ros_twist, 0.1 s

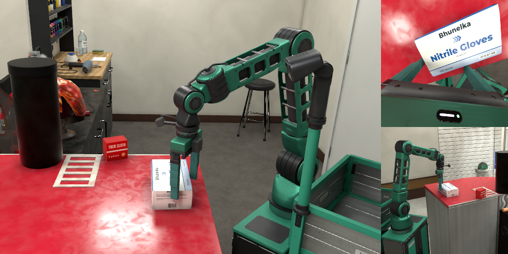R 419 402 1005, 0 0 -100, 28 -96 0, 128. Camera -268 1247 1616, 58 -73 -36, -77 -64 5

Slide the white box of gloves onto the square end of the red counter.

twist: {linear: {x: 0.151, y: -0.082, z: -0.003}, angular: {x: 0.00, y: 0.00, z: 0.00}}
gripper: {position: 0.128}
